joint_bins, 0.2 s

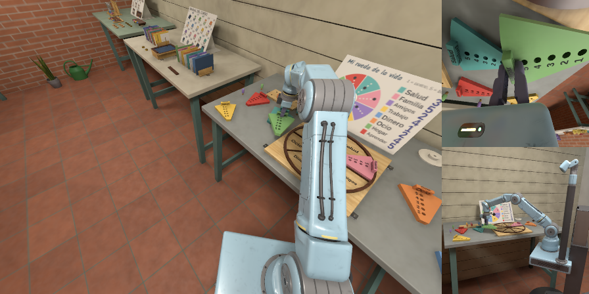R joints -3 48 -5 64 -19 80 -104, 703 13 938, 0 0 -100, -98 18 0, 11. Torso joints 464. Base. Camera 17 198 1448, 64 11 -76, 16 -99 0

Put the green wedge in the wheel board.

149 125 141 133 119 125 71 1 128 128 128 128
